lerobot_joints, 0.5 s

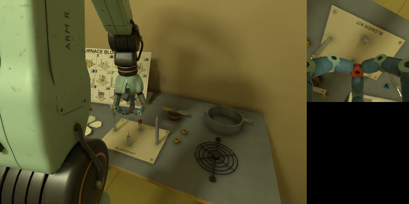R joints -14 3 131 -4 39 -68, 317 78 171, 0 -1 -100, 9 100 -1, 14, tips 0 -16 132, 13 7 132, -13 7 132. Torso joints 280. Base. Camera -113 -190 526, 78 34 -53, 39 -92 0
{"j1.pos": -14.0, "j2.pos": 2.9, "j3.pos": 130.9, "j4.pos": -3.9, "j5.pos": 38.9, "j6.pos": -67.9, "grip.pos": 10, "thumb_x.pos": 0.0, "thumb_y.pos": -16.0, "thumb_z.pos": 131.8, "index_x.pos": 12.5, "index_y.pos": 6.7, "index_z.pos": 132.1, "middle_x.pos": -13.3, "middle_y.pos": 7.3, "middle_z.pos": 132.1, "t1.pos": 280.0, "forward.pos": 0.0, "left.pos": 0.0, "turn_left.pos": 0.0}

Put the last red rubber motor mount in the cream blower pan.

{"j1.pos": -16.6, "j2.pos": 14.9, "j3.pos": 133.8, "j4.pos": -5.0, "j5.pos": 24.4, "j6.pos": -64.0, "grip.pos": 0, "thumb_x.pos": 0.0, "thumb_y.pos": -13.4, "thumb_z.pos": 130.5, "index_x.pos": 7.5, "index_y.pos": 4.1, "index_z.pos": 129.0, "middle_x.pos": -8.4, "middle_y.pos": 5.4, "middle_z.pos": 129.6, "t1.pos": 280.0, "forward.pos": 0.0, "left.pos": 0.0, "turn_left.pos": 0.0}
